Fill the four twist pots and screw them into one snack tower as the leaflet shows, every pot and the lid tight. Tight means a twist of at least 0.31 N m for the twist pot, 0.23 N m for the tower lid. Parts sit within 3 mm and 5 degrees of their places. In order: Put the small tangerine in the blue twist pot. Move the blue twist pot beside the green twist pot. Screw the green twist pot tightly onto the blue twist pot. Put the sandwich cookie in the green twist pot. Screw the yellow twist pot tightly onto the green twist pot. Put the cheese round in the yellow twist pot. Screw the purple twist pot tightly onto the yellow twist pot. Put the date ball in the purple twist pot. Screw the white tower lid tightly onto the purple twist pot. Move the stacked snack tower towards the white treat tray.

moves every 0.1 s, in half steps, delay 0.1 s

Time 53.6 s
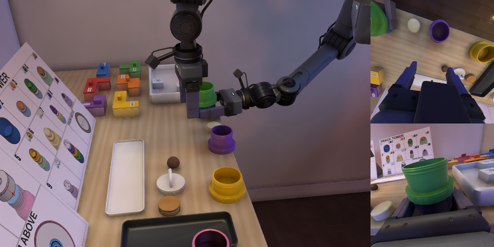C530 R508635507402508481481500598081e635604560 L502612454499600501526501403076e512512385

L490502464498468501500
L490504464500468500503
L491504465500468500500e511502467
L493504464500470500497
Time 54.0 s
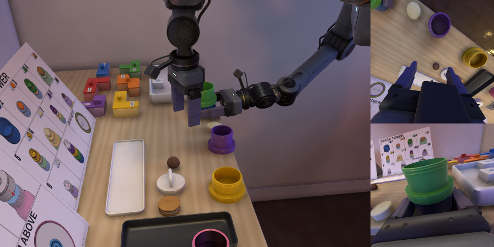C530 R509635507402508481481499598081e635604560 L500612447499600500547501412076e513513380

L491502463500470500500
L493504461500470500497
L493504461500470500500
L493504461500468500500
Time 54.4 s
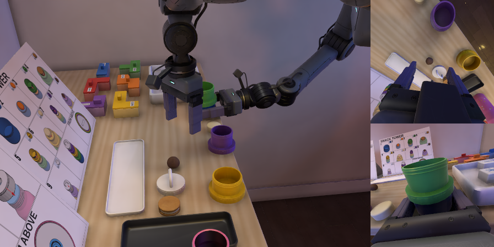C530 R509635507402508481481499598081e635604561 L498613439498600500566501425074e516514372

L494502460500468500500
L496502461500470500497
L493504464500470500500e515500474
L493508464500470500500
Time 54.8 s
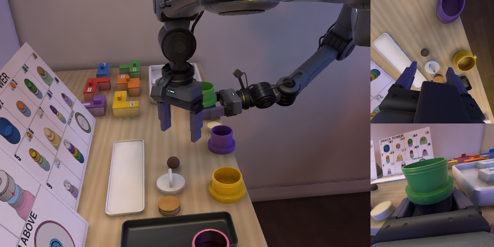C530 R509635507402508481481499598081e635604561 L497613430499600500583501444076e520516364

L491506463500472500500
L491504460500472500497
L489506460500470500500
L489512460500470500500
